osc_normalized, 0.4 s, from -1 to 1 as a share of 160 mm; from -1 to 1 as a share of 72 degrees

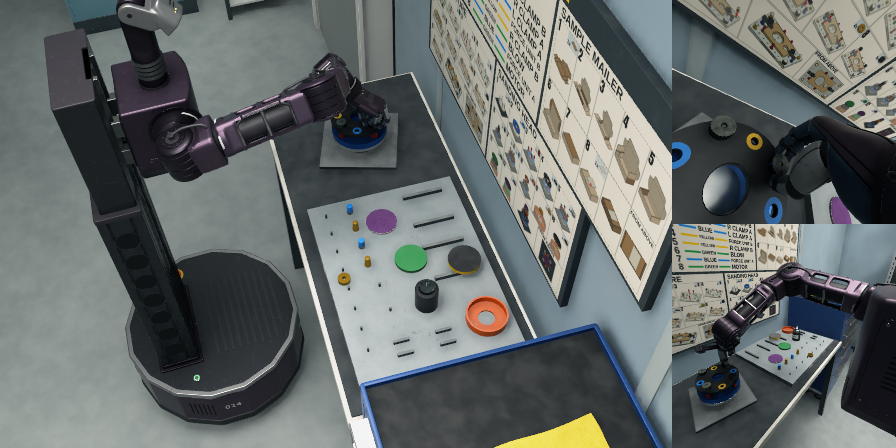R 540 28 115, 0 0 -100, 89 -45 0, 22, tips 9 20 104, 20 56 106, 5 53 105, -8 36 47, -18 35 43. Base. Camera 129 -1400 1577, 12 61 -78, 96 -28 -7

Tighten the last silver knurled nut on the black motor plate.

[0.002, 0.002, -0.001, 0.000, 0.000, 0.000, -0.15, 0.011, -0.053, 0.001, -0.002, 0.065, 0.000, 0.008, 0.090, 0.002, 0.001, -0.011, 0.038, 0.004, -0.009, 0.032, 0.000, 0.000, 0.000]
